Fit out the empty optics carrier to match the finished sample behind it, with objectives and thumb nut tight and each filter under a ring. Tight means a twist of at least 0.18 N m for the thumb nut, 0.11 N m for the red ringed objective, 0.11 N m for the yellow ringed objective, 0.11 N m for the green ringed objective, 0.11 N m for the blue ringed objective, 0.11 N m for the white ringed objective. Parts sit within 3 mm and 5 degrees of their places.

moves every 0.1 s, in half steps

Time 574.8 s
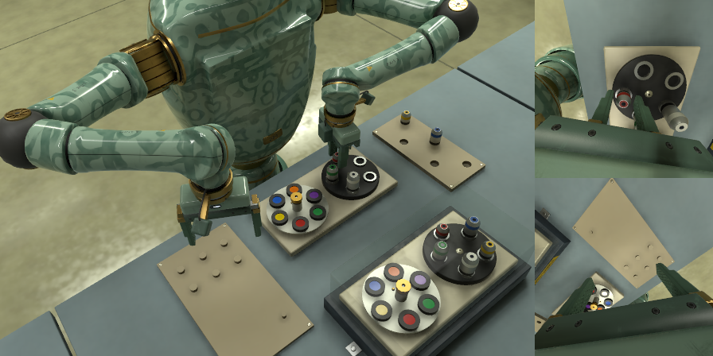C547 R466683385499600500401499487108e395625394 L527713461500600496544497410036e588647492

L499498502500440500500
L500498500500438500500
L500500500500438500500
L500498500498440499500
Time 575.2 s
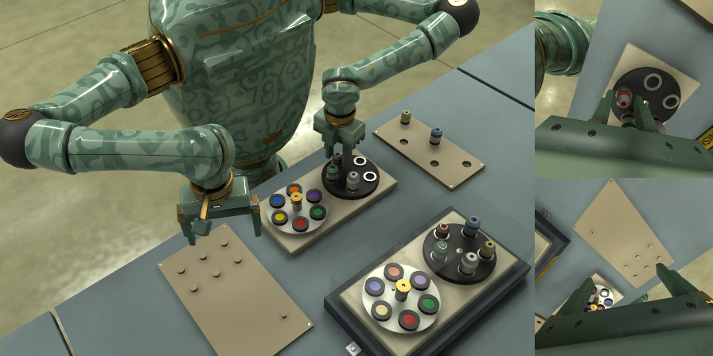C547 R466683385499600500401499487108e395625394 L526713462501600497580497440036e588644491

L499498502500440500500
L499500502500438500500
L500500500500438500500
L499498502500440500500
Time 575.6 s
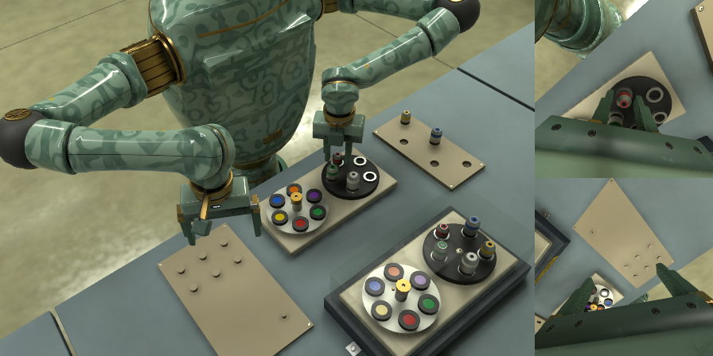C547 R466683385499600500401499487108e395625394 L524713462503600498598497482036e587640490

L499498502500440500500
L502498501500440500500
L502500501500438500500
L500500500500438500500
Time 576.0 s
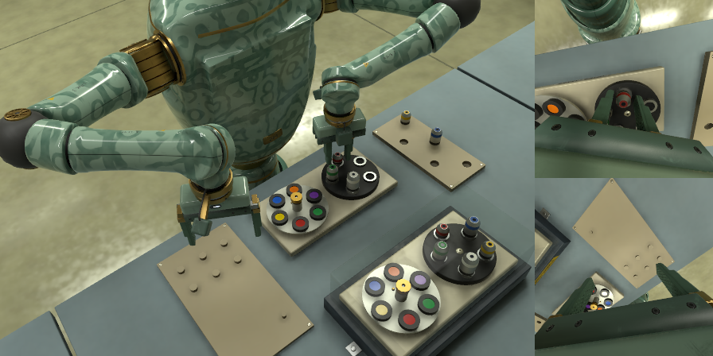C547 R466683385499600500401499487108e395625394 L523713462504600499596497528036e587637490

L499498502500440500500
L500498500500440500500
L500498500498438499500
L500500500500438500500
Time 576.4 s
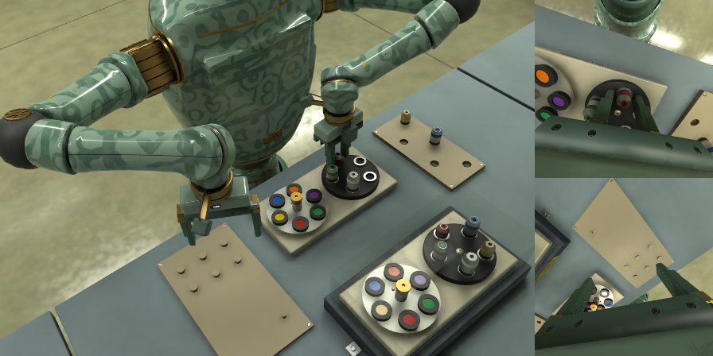C547 R466683385499600500401499487108e395625394 L522712461504600500573497568036e586634489

L499500502500440500500
L500500500500440500500
L500498500500438500500
L499498502500438500500
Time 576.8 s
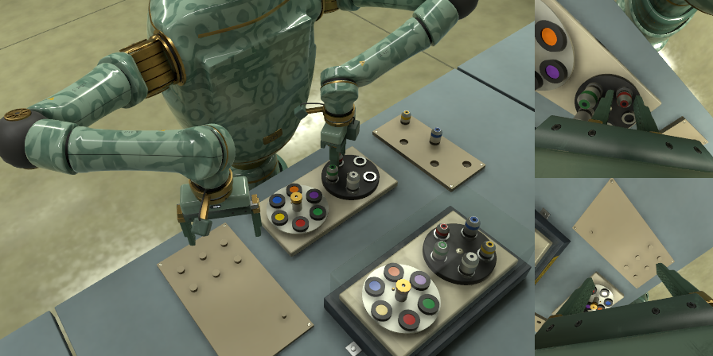C547 R466683385499600500401499487108e395625394 L522712460503600502534497594036e584631488

L499498502500440500500
L499500502500440500500
L502500501500438500500
L500500500500440500500
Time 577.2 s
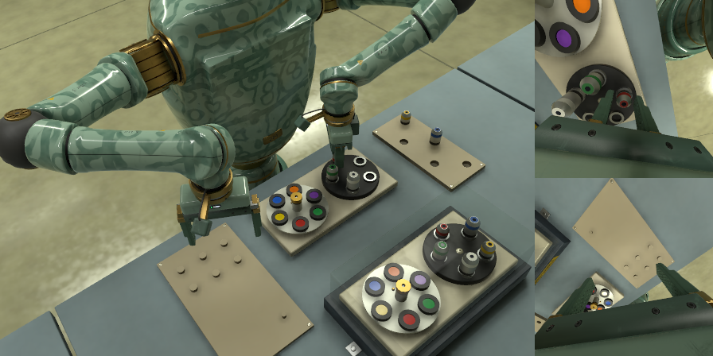C547 R466683385499600500401499487108e395625394 L522713459502600503489497599036e583627487

L499498502500452500500
L499498502500474500500
hold
hold
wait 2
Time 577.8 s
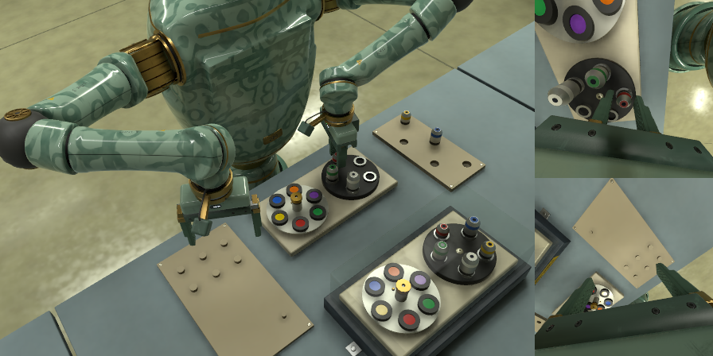C547 R466683385499600500401499487108e395625394 L522712458501600503472497596036e582626486

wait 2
L502500501500500500493
hold
L499500502500500500493
hold
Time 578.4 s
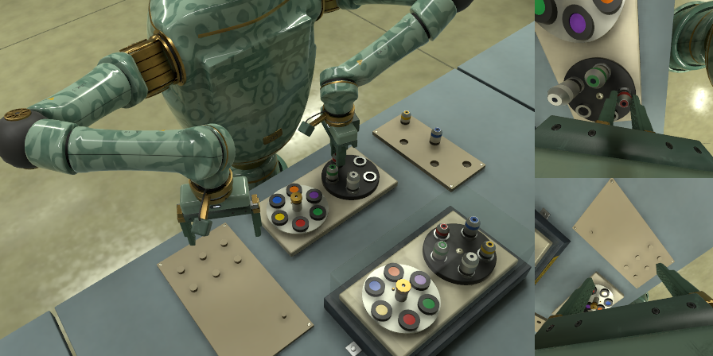C547 R466683385499600500401499487108e395625394 L523713458501600503472497596024e582626487

L499498502500500500493
hold
hold
hold
L499498502500500500493
L499498502500500500504
hold
hold
hold
hold
hold
hold
L500498500
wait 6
